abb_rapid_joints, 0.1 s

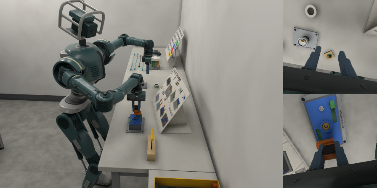R joints 78 28 -84 109 -100 93 -24, 396 -63 91, -1 1 -100, -97 -25 0, 23. L joints 114 86 -107 121 -85 96 50, 344 379 178, 0 0 -100, 25 -97 0, 42. Torso joints 419. Base. Camera 793 -1294 851, -25 86 -45, 96 29 2
T_ROB_R: MoveAbsJ [77.5,27.8,-84.2,109.1,-100.1,93.2,-24.2], vmax, fine, tool0;
T_ROB_R: g_MoveTo 23.1;
T_ROB_L: MoveAbsJ [114.0,85.7,-106.5,121.3,-84.5,95.7,50.1], vmax, fine, tool0;
T_ROB_L: g_MoveTo 42.1;
Set_torso [419.0];
Set_base [0.0,0.0,0.0];

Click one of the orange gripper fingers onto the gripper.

T_ROB_R: MoveAbsJ [77.1,27.8,-84.5,108.9,-100.5,92.7,-24.4], vmax, fine, tool0;
T_ROB_R: g_MoveTo 0.4;
T_ROB_L: MoveAbsJ [114.0,85.6,-106.6,121.2,-84.5,95.6,50.1], vmax, fine, tool0;
Set_base [0.0,-0.1,0.0];
